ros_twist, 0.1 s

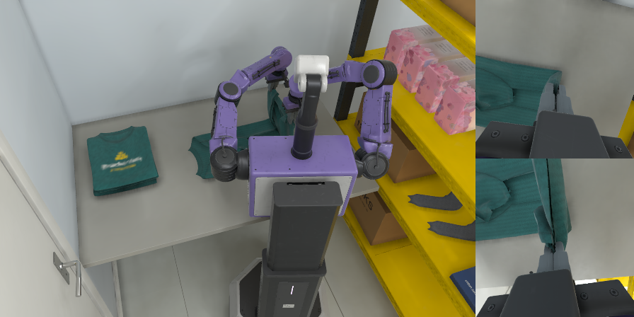R 444 -30 225, 6 6 -100, 31 -95 -3, 5. L 660 39 226, 25 11 -96, 31 -95 -3, 7. Base. Camera -841 216 1423, 67 -1 -75, -2 -100 0

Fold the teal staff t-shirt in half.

right_twist: {linear: {x: 0.005, y: -0.019, z: 0.001}, angular: {x: 0.00, y: 0.00, z: 0.00}}
right_gripper: {position: 0.007}
left_twist: {linear: {x: -0.001, y: -0.029, z: 0.000}, angular: {x: 0.00, y: 0.00, z: 0.00}}
left_gripper: {position: 0.006}
cmd_vel: {linear: {x: 0.000, y: 0.000}, angular: {z: 0.00}}
